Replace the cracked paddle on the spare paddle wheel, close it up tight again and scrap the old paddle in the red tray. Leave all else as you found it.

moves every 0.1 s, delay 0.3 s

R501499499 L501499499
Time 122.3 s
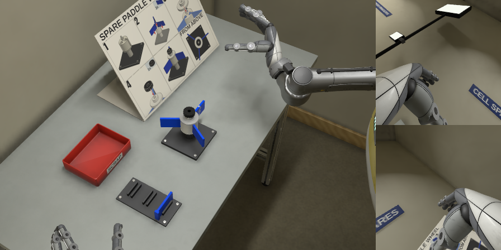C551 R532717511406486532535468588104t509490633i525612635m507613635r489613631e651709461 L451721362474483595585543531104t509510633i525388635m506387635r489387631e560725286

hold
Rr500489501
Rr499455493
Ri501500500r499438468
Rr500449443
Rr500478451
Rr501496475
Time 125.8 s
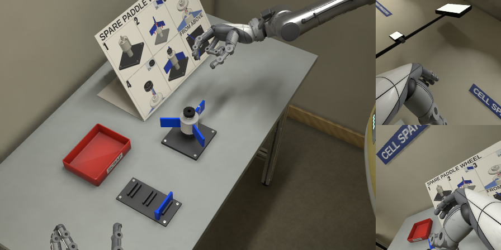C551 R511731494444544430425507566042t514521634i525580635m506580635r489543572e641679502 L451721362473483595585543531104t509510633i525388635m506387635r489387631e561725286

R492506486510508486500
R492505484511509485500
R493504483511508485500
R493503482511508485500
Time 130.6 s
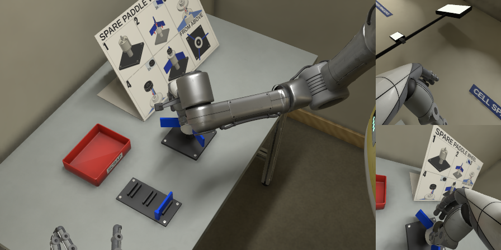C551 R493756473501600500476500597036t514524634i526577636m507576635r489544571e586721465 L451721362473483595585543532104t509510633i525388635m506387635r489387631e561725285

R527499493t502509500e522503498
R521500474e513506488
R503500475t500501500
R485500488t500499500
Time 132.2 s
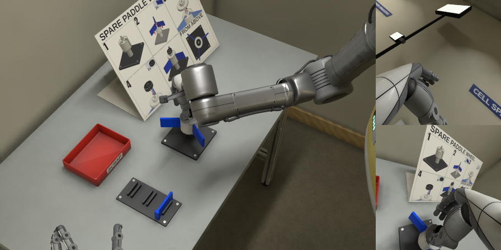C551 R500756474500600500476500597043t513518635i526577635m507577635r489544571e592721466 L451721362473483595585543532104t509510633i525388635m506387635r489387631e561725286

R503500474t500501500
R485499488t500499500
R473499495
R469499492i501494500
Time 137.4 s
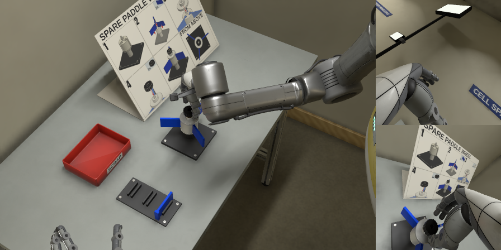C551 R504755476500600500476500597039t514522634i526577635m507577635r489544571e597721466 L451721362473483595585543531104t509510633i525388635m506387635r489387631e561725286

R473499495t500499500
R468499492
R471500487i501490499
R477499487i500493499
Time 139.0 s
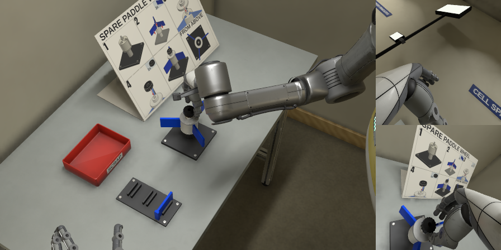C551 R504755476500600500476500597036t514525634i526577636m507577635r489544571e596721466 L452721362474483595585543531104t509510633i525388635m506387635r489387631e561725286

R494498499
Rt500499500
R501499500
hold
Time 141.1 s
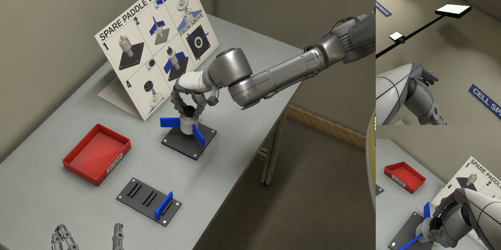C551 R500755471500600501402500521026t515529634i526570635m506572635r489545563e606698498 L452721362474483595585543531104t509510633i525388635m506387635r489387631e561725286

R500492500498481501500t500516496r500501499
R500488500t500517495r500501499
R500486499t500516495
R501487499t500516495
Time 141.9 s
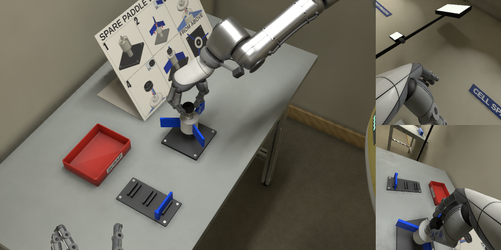C551 R500750471499600500405499470025t515530633i526571635m506572635r489547560e601674514 L451721362473483595585543531104t509510633i525388635m506387635r489387631e561725286

Rt499515496
Rt499515496
R501498498t499515496
Rt499515496
Rt499515496
Rt499515496m501492497
Rt499515496
Rt498515496
Rt498515496 Lm500501500
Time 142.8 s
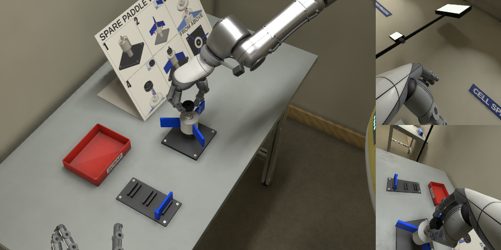C551 R500750471499600500405499470025t515530633i526571635m506572635r489547560e601674514 L451721362473483595585543531104t509510633i525388635m506387635r489387631e561725286

Rt498515496 Li497500500m499516499r500509501
Rt498515496 Li494500500m498543486r499540495
Rt498515496 Li493500500m500557462r500565467
Rt498515496 Li495500500m502543450r501554447
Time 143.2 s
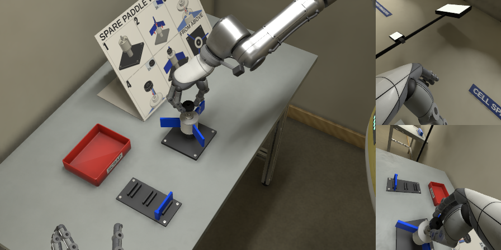C551 R500750471499600500405499470025t515530634i526571635m507572635r489547560e601674514 L451721362473483595585543531104t509510633i524387635m506393635r489389632e561725286

Rt498515496 Lm502519463r502525454
Rt498515496 Li499500500r501504477
Rt498515496 Lm500501495r500501492
Rt498515496 Lr500499495
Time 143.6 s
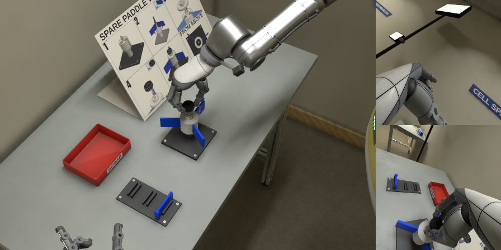C551 R500750471499600500405499470025t515530634i526571635m507572635r489547560e601674514 L451721362473483595585543531074t509510633i517388634m507451589r489456588e561725286

R501499499t498515496 Lt501497501i500501501r500499496
R503499503500502500500t498515496 L503500504499501500500t501493501i500505501
R506500508500504500500t498515496 L506502510497502499500t502490501i500507501
R510501516501508500500t498515496i498493498 L510504520495504498500t502490500i500509501
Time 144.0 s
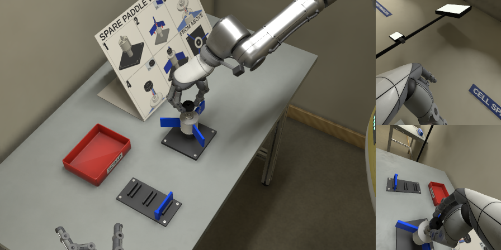C551 R500750471499600500405499470025t515530634i526571635m507572635r489547560e601674514 L451721362473483595585543531073t509510633i517388634m507453580r489457573e561725286

R515503523501512500500t498515496 L514506530492506497500t502491500i500510500
R519503531500516500500t498515496m500493497 L518507540490507496500t502491500i500510500
R522504536500519500500t498515496i499493498 L520509546488508496500t501496500i500510500
R523505539501520500500t498515496 L522510549487509496500t501497500i500504500
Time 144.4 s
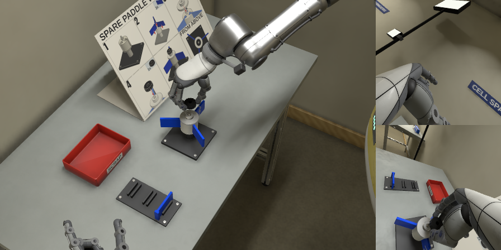C551 R503750477499600500402499480026t515529634i526571635m507572635r489547560e607674513 L455723371478490597587543524054t511496634i517400636m507453580r489457571e561725286

R523505539501520500500t498515496 L521510549487510495500t500497500i499503500
R523504538501519500500t498515496 L521510549487510495500
R523505538501519500500t498515496 L521510549487510495500t500499500i500503500
R523506538501520500500t498515496 L521510549487509495500t500485499i501516499m500500498r500500498
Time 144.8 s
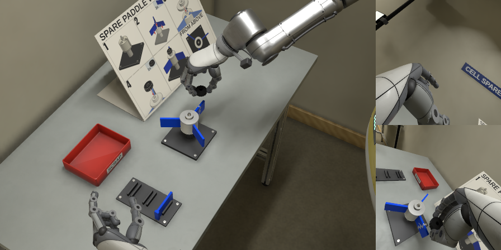C551 R511752491500600500400500504026t515529634i526570635m507572635r489547560e619675511 L462728388488505599591540509045t512491634i517408636m507453580r489457571e560725291

R522507537501519500500t498515496 L521510550487509495500t500500499i501500500m500500501r501500500
R519514532501517500500t498515496e513512489 L522510551486509496500t500502500i500495500m500500501r500500501
R515522525501513500500t498515496 L522510550486510496500r500500501
R510533516501509500500t497515496 L521510550487510495500
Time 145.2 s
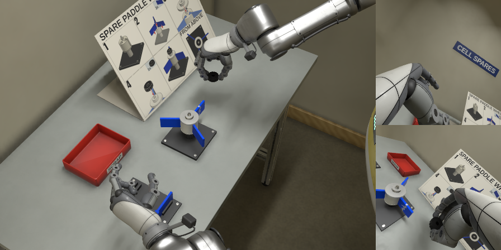C551 R520755507499600500405500531026t515529634i526570635m507572635r489547560e629678507 L471733409502523597594533490031t513483634i517418635m507453579r489457570e555725298

R505542508501505500500t497515496 L520511550487509495500
R502544502t497515496 L521510550487509495500
R501541499t497515496 L521510551486509495500e472485535
R501530498t497515496m500493498 L521510550487509496500e470482538
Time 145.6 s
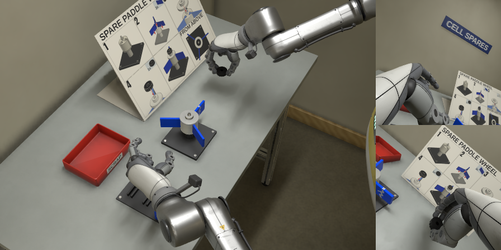C551 R525765517500600500411500546026t515529634i526570635m507572635r489547560e631687501 L480738430517539590593523472041t512488634i516410636m507453580r489457571e547723309

R501520498t497515496 L521511549487509496500e472479542
R500511498t497515496 L521512547488509496500e475477543
R501506499t497515496 L519514542490507497500e474474541
Rt497515496 L516518533493505498500e479476535
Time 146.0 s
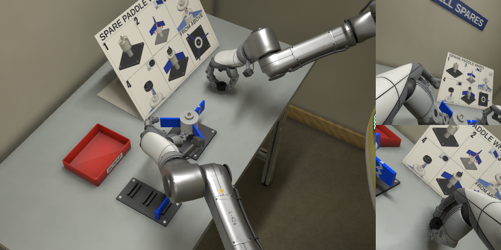C551 R525781518500600500412500547026t515529634i526570635m507572635r489547560e628695495 L490745453533555577589509456041t512488634i516410636m507453580r489457571e536717324

Rt497515496 L512520524495503499500e488481530
Rt497515496 L509521516e497488525
Rt497515496 L506521509e503494520
Rt497515496 L504519503e506497515
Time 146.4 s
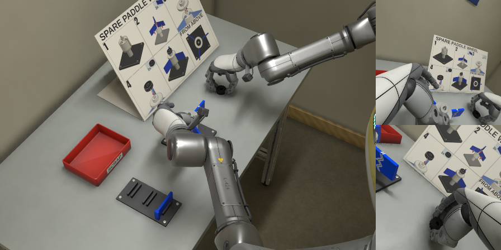C551 R525783517500600501412499547026t515529634i526570635m507572635r489547560e628697494 L497753468541561568585501448041t512488634i516410636m507453580r489457571e529708339

Rt497515496 L502515501e505498512
Rt497515496 L501510499e503498509
Rt497515496 L501506499
Rt497515496
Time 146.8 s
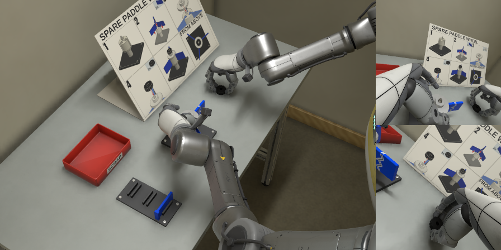C551 R525783517500600501412499547026t515529634i526570635m507572635r489547560e628697494 L499761471541562567585500448041t512488634i516410636m507453580r489457571e530706344

Rt497515496
Rt497515496
Rt497515496
Rt497515496
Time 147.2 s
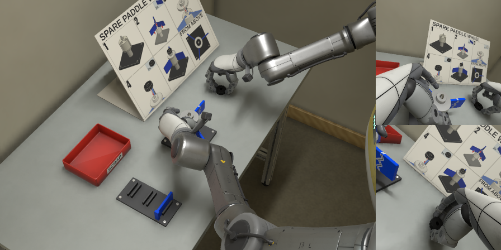C551 R525783517500600501412499547026t515529634i526570635m507572635r489547560e628697494 L499763471541562567585500448041t512488634i516410636m507453580r489457571e531706346

Rt497515496
Rt497515496
Rt497515496 L502498498
Rt497515496
Rt497515496 L501498498
Rt497515496
Rt496514496
Rt498508498i499496499m500496499 Lt501496500i500503500
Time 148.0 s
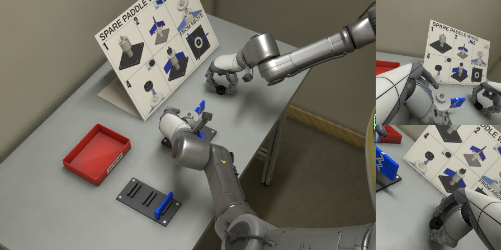C551 R525783517500600501412499547026t515529634i526570635m507572635r489547560e628697494 L499762471541562567585500448041t512488634i516410636m507453580r489457571e531706345

Rt500501500i500499500m500499500 L501499499t501494500i500505500
Rt500499500i500501500m500501500
L501499500i500505500
Ri500501500m500501500 L501499500500500499500i500505500
Rt500499500i500501500m500501500 Lt500504500i500505500
Rt500498500i500502500m500502500 Lt500499500i500503500
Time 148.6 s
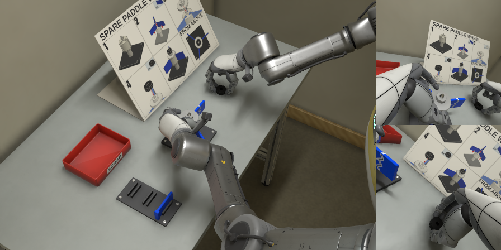C551 R525783518500600501412499547029t515528634i526572635m507573635r489547560e628697494 L499763471541562567585500448033t513483634i516414636m507453580r489457571e531706345

Lt501491499i501508499m500500497r500500498
Ri500502500r500499501 Lt501484498i501515497r500500497
Ri500502500r500498505 Lt501484498i502516497m500500496r500500497
Rr500499506 L501496498t501482497i502518496m500500497r500500497e495496501
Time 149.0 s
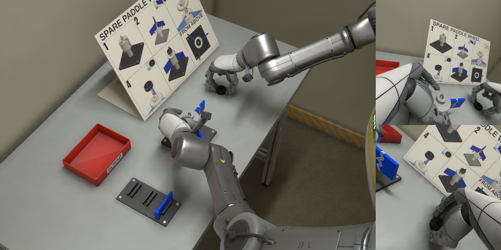C551 R525783518500600501412499547032t515526634i526573635m507575635r489547560e628697494 L499763471541561567585499448033t513485634i516418636m507453580r489457571e530706345

Ri499501500r500499506 L501492498t501482497m500500497r500500497e492495499
Rr500499506 L501487499t501482497m500500497r500500497e490494497
Rr500499505 L501482499t501482497m500500497r500500497e487494495
R501497498 L500478497t501482497m500500497r500499497e483491492
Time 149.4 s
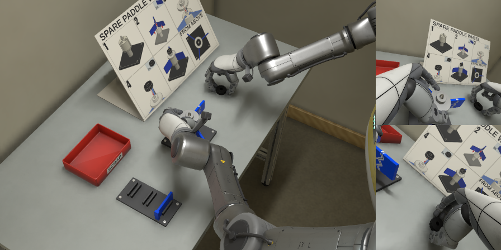C551 R525783518500600501412499547034t515526634i526576635m507576635r489545566e628697494 L499761471541562567585500448030t513483634i517419635m507453575r489457567e529705345

R501493499 L499475494t501482497m500500497r500499497e479488488
R501485499 L496476486t501482497m500500497e476487482
R500476499 L492478476t501482497m500499497r500499498e475489473
R500468497499500500500 L487483465t501482497e475490464
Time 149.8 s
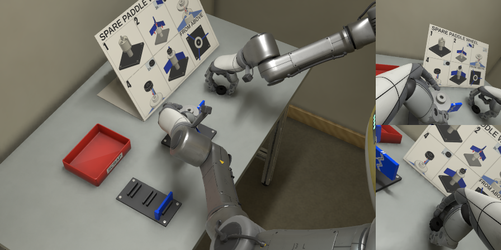C551 R525783517500600501412499547034t515526634i525576635m507576635r489544571e628696494 L499755470541562567586499448031t513483634i517420635m507453572r489456563e522702340

R498462495498500501500 L484489455t501482497r500499499e477491457
R496463490496500502500 L481494449t501482497m500499499r499499499e480491454
R492467484492501504500 L480495446t501482497e483489453
R489475477488501507500 L480496446t501482497e485487454
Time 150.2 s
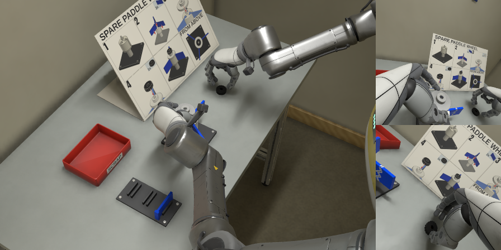C551 R525773517499600500412499547034t515526634i525576635m507576635r489544571e631689499 L495747460541562567586500449031t513483634i517420635m507452568r489455561e513699326

R486482471485501508500 L479496446t501482497
R483487467483502509500 L479497445t501482497
R482488465483502510500 L479496446t501482497
R482488465482501510500 L479496446t501482497
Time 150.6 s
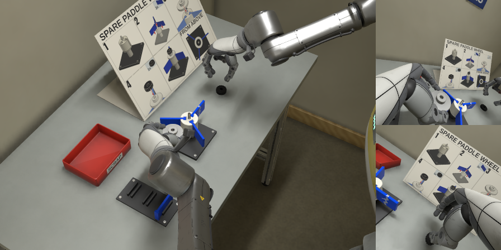C551 R521761509492599488412499548034t515526634i525576635m507576635r489544571e632685502 L486745439541562567586500448031t513483634i517420635m507451567r488454560e507695306

R483489465482501510500 L479496446t501482497
R484491467484501509500 L480496446t501482497
R486497471486502508500 L480496446t501482497
R489502478489501507500 L481496449t501482497i501517497
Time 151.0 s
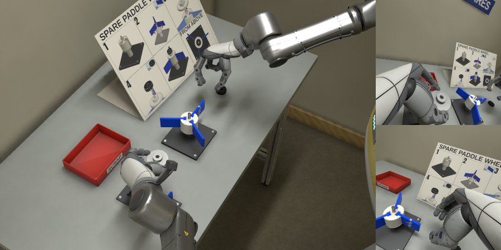C551 R513756495479591464413500550034t515526634i525576635m507576635r489544571e631689499 L478744417541562567586500448031t513483634i517420635m507451567r488454560e505688288

R493508485493501505500 L483497454t501482497
R497510492496500502500 L487497463t501482497
R500510497 L491497474t501482497
R501506499 L495498485t501482497
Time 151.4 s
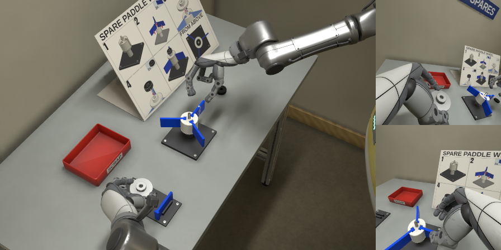C551 R506756483469580449414500551034t515526634i525576635m507576635r489544571e630695495 L468743394541561567586500448031t513483634i516419635m507451567r488454560e505680273

L498499493t501482497
Lt501482497
Lt501482497
Lt501482497
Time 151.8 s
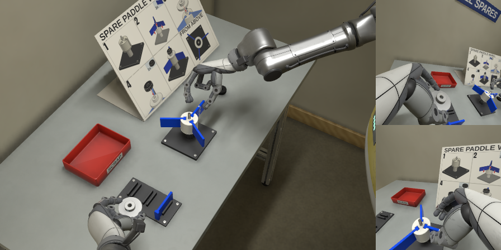C551 R506759482469579447414500551034t515526634i525576635m507576635r489544571e629696494 L466742387541561567585500448031t513483634i516419635m507451567r488454560e505676269

Lt500482497
Ri500499500m500498500 Lt500482497
R501501499t501504501i500496500m500495500 Lt500482497
R501504499i500496500m500495500 Lt500482497
R500508499500501501500t501504500i500495500m500495500 Lt500482497
R500511500t501505500i500495500m500495500 Lt500482497
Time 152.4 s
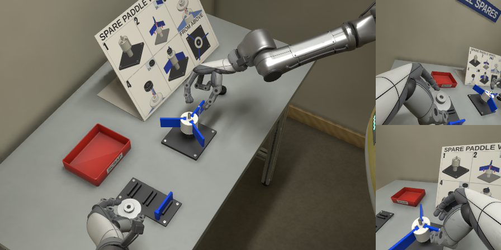C551 R506760482469579447414500551029t515528634i525573635m507572635r489544571e629696494 L465742386541561567585499448031t513483634i516419635m507451567r488454560e504676269

R501513500t501505500i500495500m500495500 Lt500482497
R501514499i500495500m500495500 Lt500482497
R501510499t501504500i500495500m500495500 Lt500482497
R501506499t501505500i500495500m500495500 Lt500482497
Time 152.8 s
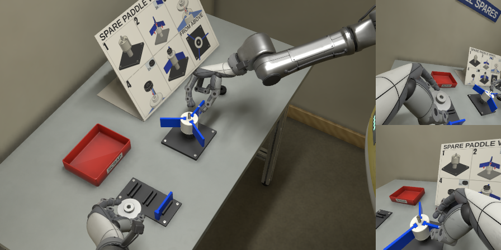C551 R506764482468579447415500552018t516533634i525568635m507567635r489544571e628698492 L465742386541561567585499448031t513483634i516419635m507451567r488454560e504676269

Rt501505500i500495500m500495500 Lt500482497
R501501499t501505500i500495500m500494500 Lt500482497
Rt501505500i500495500m500494500 Lt500482497
Rt500500499i500495500m500499500 Lt500482497
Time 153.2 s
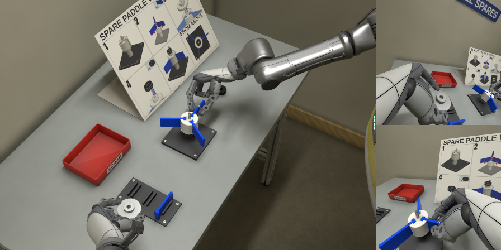C551 R506767482468579448415500552007t516538634i525562636m507561636r489544571e628700491 L465742386541561567585499448031t513483634i516419635m507451567r488454560e504676269

R501499499t501506498i499498499m499497498 Lt499482497i502518497
Rt501513495i499496497m499494496r500500497 Lt499482497
Rt502519493i498494496m499491495 Lt499482497
R501497499t502518494r500500497 Lt499482497
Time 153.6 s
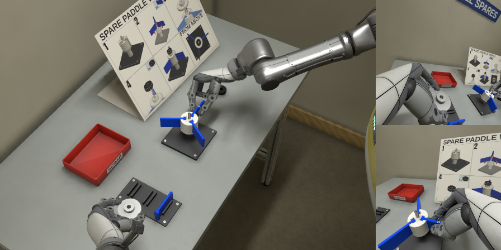C551 R506767482468579448415500552003t517539634i526558636m507558636r489544571e627700491 L465742386541561567585499448031t513483634i516419635m507451567r488454560e504676269

R501493500t501517494r500500497 Lt499482497
R501488500t501517494i499493498r500500497 Lt499482497
R501483499t501516494r500500497 Lt499482497
R501478499t501516494r500501497 Lt499482497
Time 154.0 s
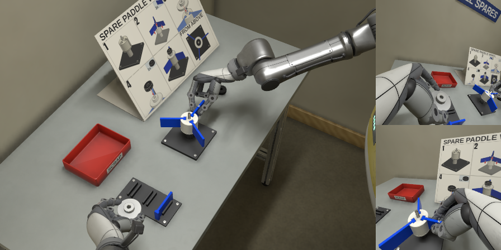C551 R506766482468579448415500552001t517541634i525558635m507558635r489544566e628700491 L465742386541561567585499448031t513483634i516419636m507451567r488454560e504676269

R501475501t501516494r500501497 Lt499482497
R501473502t501516494r500501497e502486512 Lt499482497
R497471501500502500500t501516494r500501498e500491508 Lt499482497
R490470498500504500500t501516494r500501498 Lt499482497
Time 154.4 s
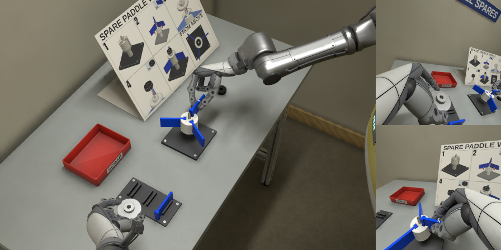C551 R506759483468579448415500552001t517541634i526558635m507558635r489545563e630697493 L465742386541561567585499448031t513483634i516419636m507451567r488454560e504676269

R476476490499508500500t501516494r500501499 Lt499482497
R462483482500511501500t501516494 Lt499482497
R453493476500513500500t501516494 Lt499482497
R449501474500514500500t501516494i498492497 Lt499482497
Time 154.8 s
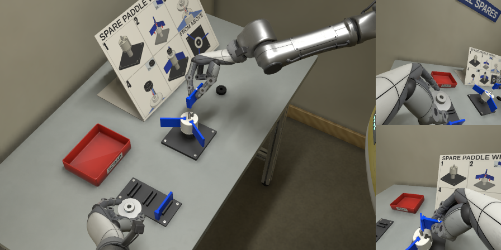C551 R501748482465579449418500557001t517541634i526558635m507558635r489546560e628697493 L466742387541561567585499448031t513483634i516419636m507451567r488454560e504676269

R448508473500515500500t501516495 Lt499482497
R449512472501515501500t501516495e444537445 Lt499482497
R449514472501515500500t501516494m499492496 Lt498482497
R448514472501514500500t501516494 Lt498482497
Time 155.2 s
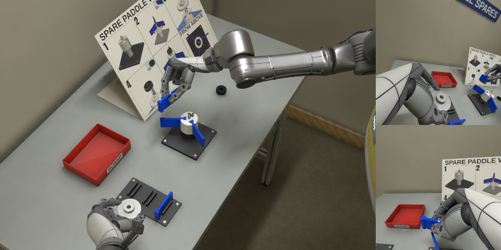C551 R478749472455578458432500574001t517541634i525558635m507558635r489546560e610716475 L465742386541561567585499448031t513483634i516419636m507451567r488454560e504676269

R448514472501515500500t500516494 Lt498482497
R448515472501515500500t500516494e442505451 Lt498482497
R449515471500515500500t500516494e443495470 Lt498482497
R450515472500514501500t500516494e443488486 Lt498482497
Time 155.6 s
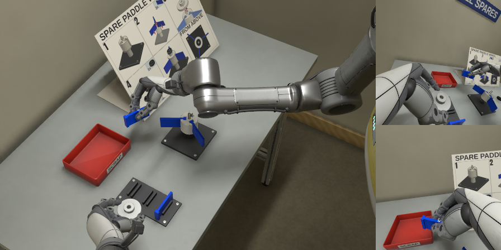C551 R457755462447579468449500586001t517541634i525559635m506558635r489546560e587725453 L465742386541561567585499448031t513483634i516420636m507451567r488454560e504676269

R458516477501512501500t500516494e449485493 Lt498482497
R468517483501509500500t500516494e457484497 Lt498482497
R481516490501506500500t500516494e471487500 Lt498482497
R492512496t500516494e484492503 Lt498482497i503518496
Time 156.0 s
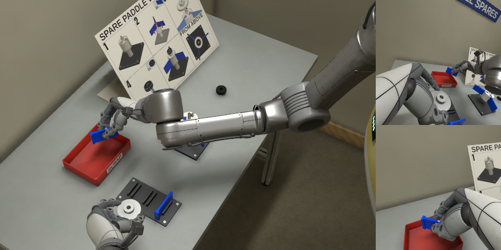C551 R437761452442579479465500594001t517541634i525559635m506558635r489546560e566722445 L465742386541561567585499448031t513483634i516420636m507451567r488454560e505676269

R499507499t500516494 Lt498482497
Rt500516494 Lt498482497i502518496
Rt499516494 Lt498482497
Rt499516494 Lt498482497
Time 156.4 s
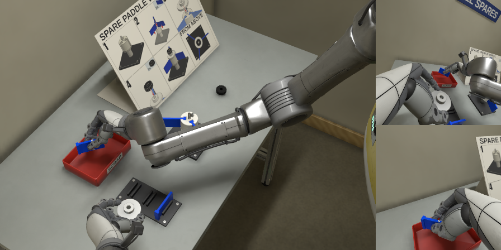C551 R433766450441579481469499595001t517541634i525559635m506558635r489546560e559719446 L465742386541561567585499448031t513483634i518420635m507451567r488454560e505676269

Rt499516494 Lt498482497
Rt499516494 Lt498482497
R501499501t499516494 Lt498482497
R501499502t499516494 Lt498482497
Rt499516494 Lt498482497
Rt499516494 Lt498482497
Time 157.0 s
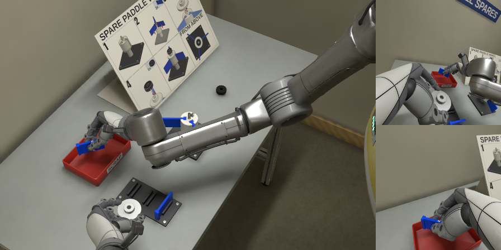C551 R433766450442579481468499595001t517541634i525559635m506558635r489546560e559719446 L465742386541561567585499448032t513483634i517420635m507451567r488454560e505676269

Rt499516494 Lt498482497
Rt499516494 Lt498482497
R502501500t498516494 Lt498482497
R502506499501500501500t498515494 Lt498482497
R502513499503499501500t498515494 Lt498482497
R501521499504499501500t498516494 Lt498482497
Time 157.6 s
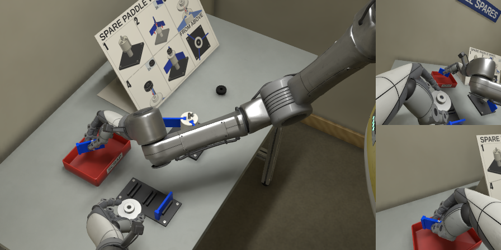C551 R433766451441579481468499595001t517541634i525559635m506558635r489546560e559719446 L465742386541561567585499448032t513483634i517420635m507451567r488454560e505676269

R501525499504499501500t498516494 Lt498481497
R502523498503499501500t498516494 Lt498481497
R502516499502500501500t498516494 Lt498482497
R502510500501500501500t498516494 Lt498482497
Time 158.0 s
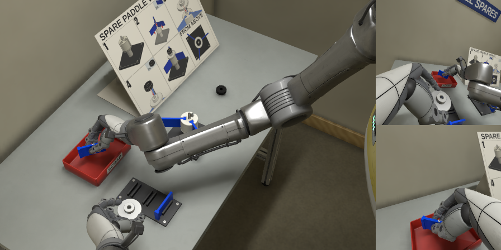C551 R433773451441579484468495594001t517541634i525558635m506557635r489546560e557719444 L465742386541561567585499448032t513483634i517420635m507451567r488454560e505676269

R501504500t498516494 Lt498481497
R501501500t498516494 Lt498481497
Rt498516494 Lt498481497
Rt497515494 Lt498481497
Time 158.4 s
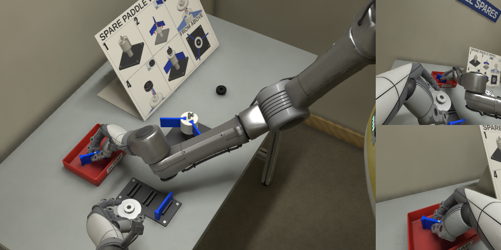C551 R434780450440579486467492594001t517541634i525558635m506557635r489546560e556718442 L465742386541561567585499448032t513483634i517420635m507451567r488454560e505676269

Rt497515494m500493496 Lt498481497
Rt498509497i499495498m500496498 Lt498481497
Rt500501500i500499500m500499500 Lt499481497
Rt500499500i500501500m499501500 Lt499481497
Ri500501500 Lt499481497
Ri500501500m500501500 Lt499481497
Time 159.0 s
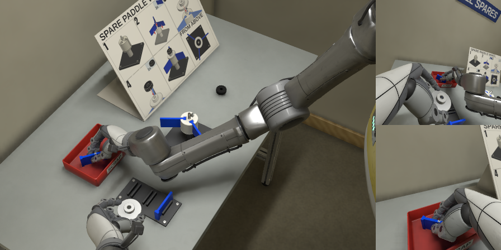C551 R434780450440579486467492594003t517539634i525559636m506558636r489546560e556718442 L465742386541561567585499448032t513483634i517420635m507451567r488454560e505676269

R501498500t500499500i500502500m500501500 Lt499481497
R501493501t499496500i500505500m500504500 Lt499481497
R502486501t499492500i500509500m500510500r500498505 Lt499481497
R502477500t498491500i500510500m500512500r500497507e504500507 Lt499481497
R504468498500499500500t499494500m501508500r500498507e505500514 Lt499481497
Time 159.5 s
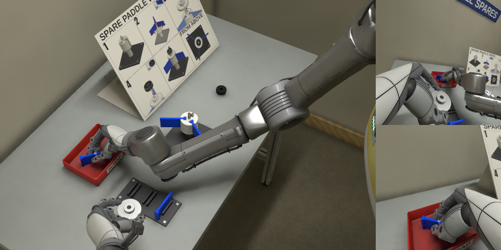C551 R434779450440579486467492594008t516537634i525562635m506560635r489546560e556718442 L465742386541561567585499448032t513483634i517420635m507451567r488454560e505676269

R508466494499497501500t500498500r500499506e511502516 Lt499481497
R517471489498494501500r500500504e520505515 Lt499481497
R526480482497490502500 Lt499481497
R536488476495486503500 Lt499481497
